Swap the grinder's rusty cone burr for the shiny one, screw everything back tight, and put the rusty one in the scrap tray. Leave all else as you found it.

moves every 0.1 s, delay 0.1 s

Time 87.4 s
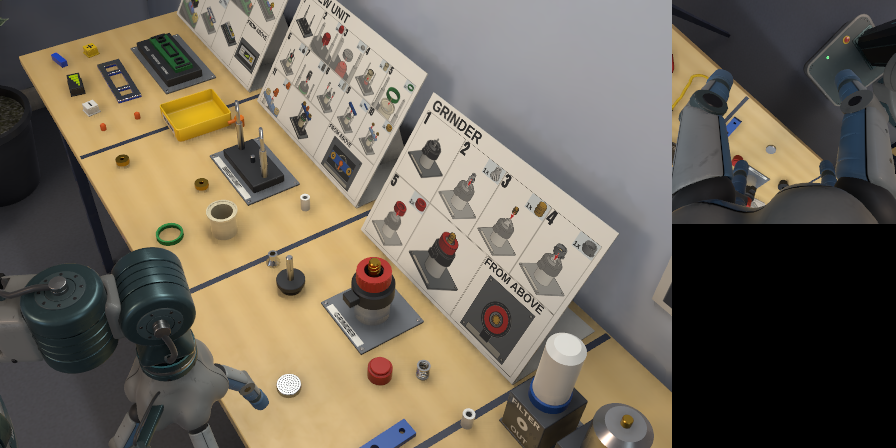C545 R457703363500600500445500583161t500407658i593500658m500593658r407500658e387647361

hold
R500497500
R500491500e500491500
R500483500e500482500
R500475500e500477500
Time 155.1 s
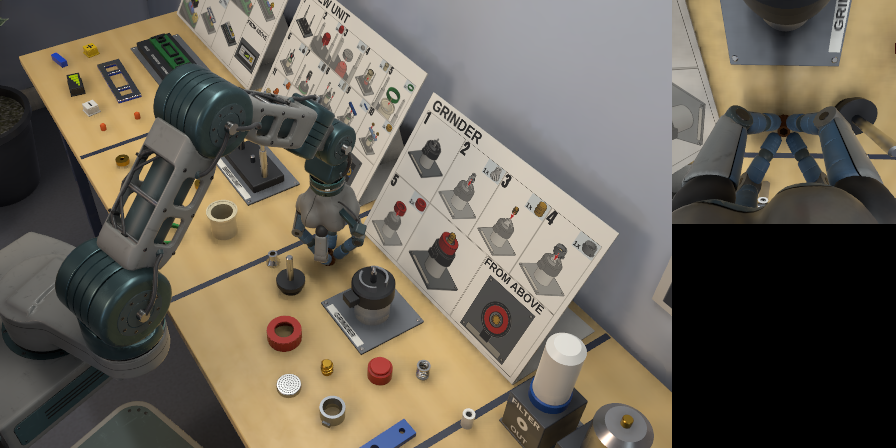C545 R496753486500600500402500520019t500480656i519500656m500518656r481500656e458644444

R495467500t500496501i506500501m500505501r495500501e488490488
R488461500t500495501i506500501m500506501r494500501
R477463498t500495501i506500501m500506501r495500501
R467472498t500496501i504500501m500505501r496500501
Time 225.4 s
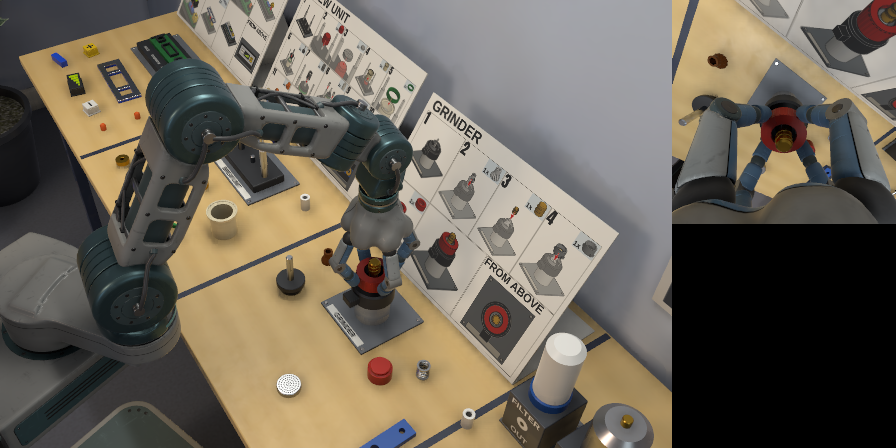C545 R516733456500600500539500408052t500465656i535500657m500536657r464500657e459633429

R500489500500503500500t500496500i504500500m500504500r496500500
R500479500t500493500i508500500m500507500r494500500
R500471500t500493501r494500500
R499469501t500498501i502500500m500502500r498500500
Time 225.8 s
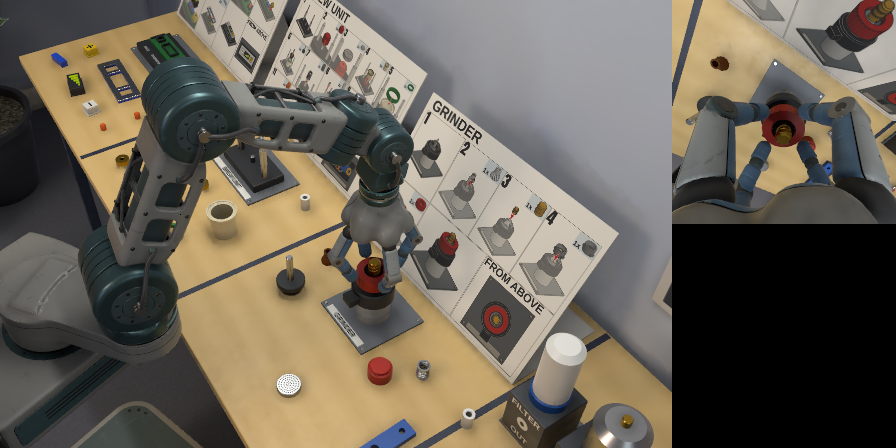C545 R516729456500600500536500407062t500460657i540500657m500541657r459500657e457632428

R496472506
R492478512500499500500t500504500i496500500m500496500r504500500
R485488525t500505499i492500498m500491498r508500498
R478498536500498500500t500505500i495500500m500496500r504500500
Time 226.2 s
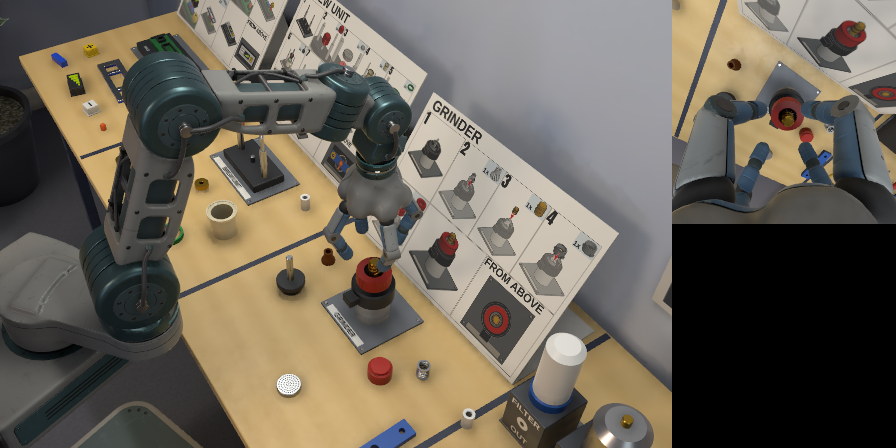C545 R514717458500600500537500407065t500458658i542500658m500542657r458500657e452629428

R473511543500497501500t500502500i499500500m500499500r501500500
R472523544500497501500t500506498i491500498m500492498r509500498
R475535541500497500500t500504500i496500500m500496500r503500500e505505521
R478542535500497500500t500503501i497500501m500497501r503500501
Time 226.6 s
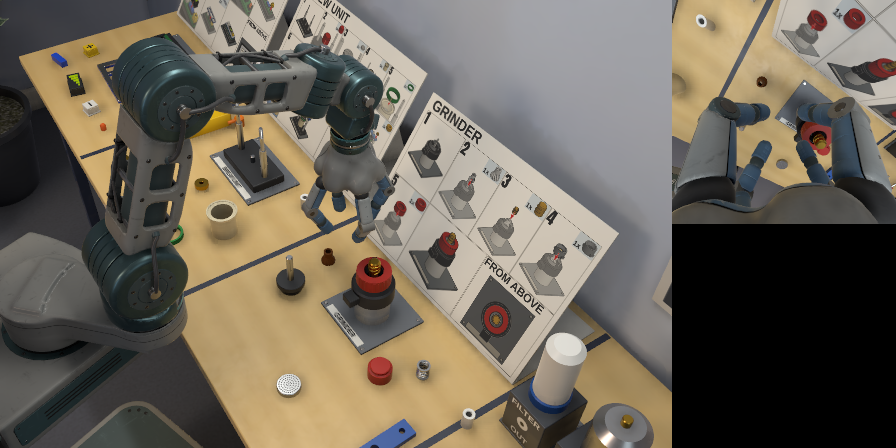C545 R504721475500600500540500408054t500463657i536500657m500537657r463500657e450629435

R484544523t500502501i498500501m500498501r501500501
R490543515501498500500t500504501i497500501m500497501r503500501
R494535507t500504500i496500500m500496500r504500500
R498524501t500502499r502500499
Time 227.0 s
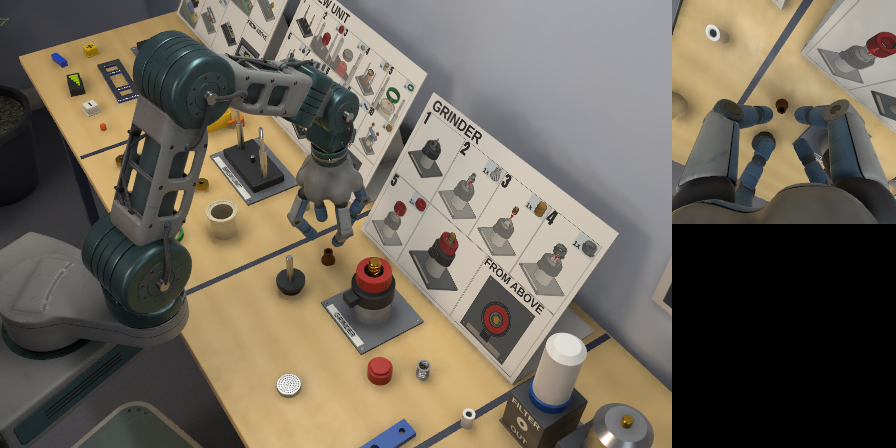C545 R496739486500600499543499410045t500468658i532500657m500532657r467500657e454633445

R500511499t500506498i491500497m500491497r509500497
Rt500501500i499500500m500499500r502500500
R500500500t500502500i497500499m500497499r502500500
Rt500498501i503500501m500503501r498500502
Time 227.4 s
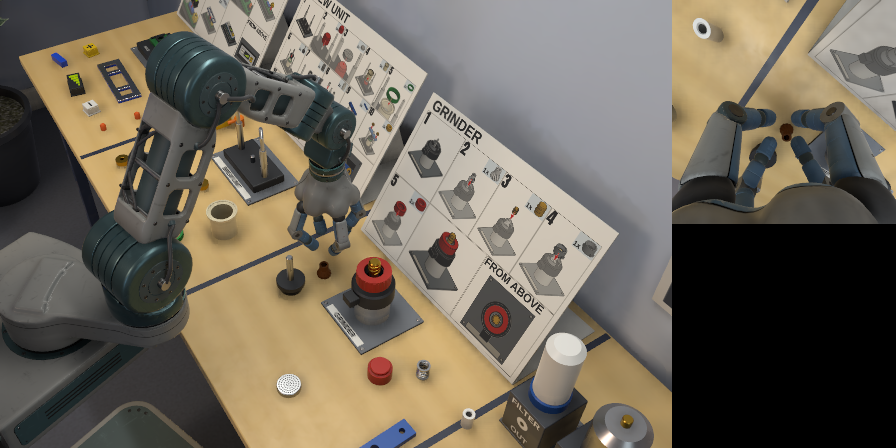C545 R496745486500600500543500410034t500473656i526500656m500526656r473500656e456634447

Ri503500501m500502501
R499495497500493500500i502500501
R499487493500481500500
R497483486500469500500t500502499i497500499m500498499r503500499
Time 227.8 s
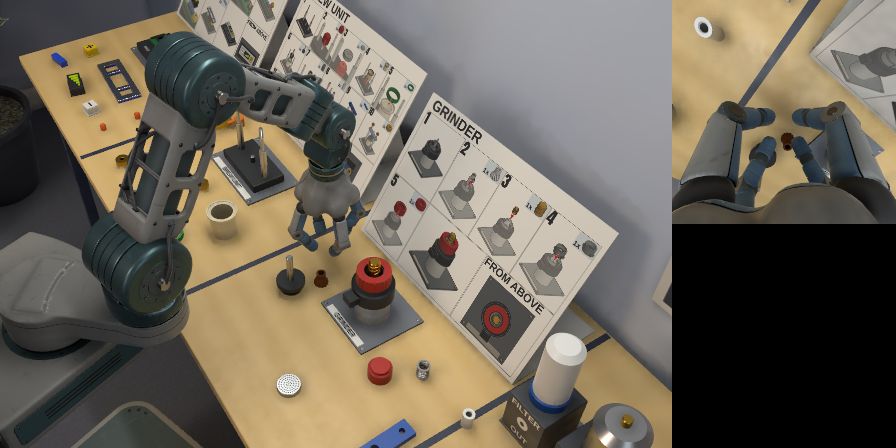C545 R496745486500600500547500411038t500471657i528500657m500528657r471500658e456634446

R495485480500460500500t500501500i499500500m500499500r501500500
R495494477500466501500t500502499i497500499m500498499r503500499
R495505477499482501500t500504499i494500498m500493498r507500498
R496513482499494500500t500501500i499500500m500499500r502500500
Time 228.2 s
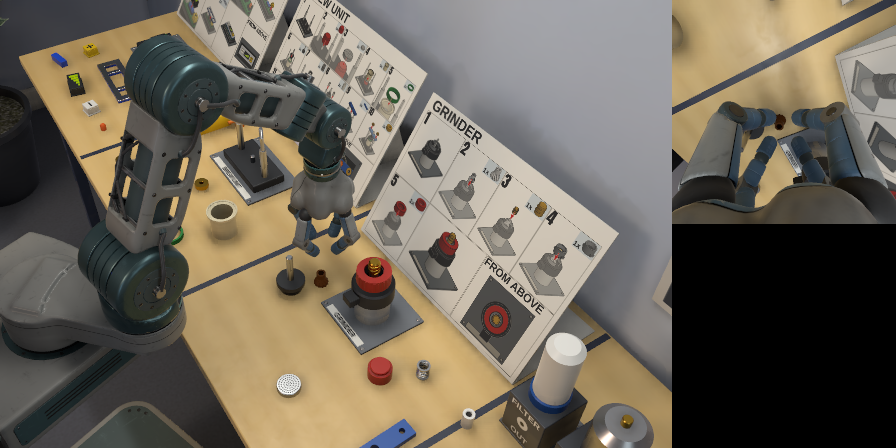C545 R494739478500600500582500443036t500473657i527500657m500527657r473500657e452631439

R497516490500499500500t500503499i495500498m500495498r505500498
R499513496t500498501i504500501m500503501r496500501
hold
Ri504500502m500504502
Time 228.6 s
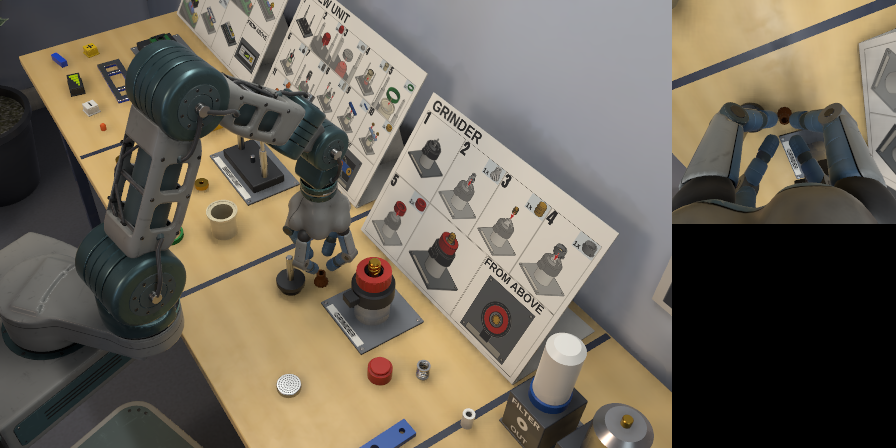C545 R493745473500600500585500448029t500475656i523500656m500523655r477500656e453632438

hold
R500500500
R500502500
R500509499t500503499i495500498m500495498r505500498
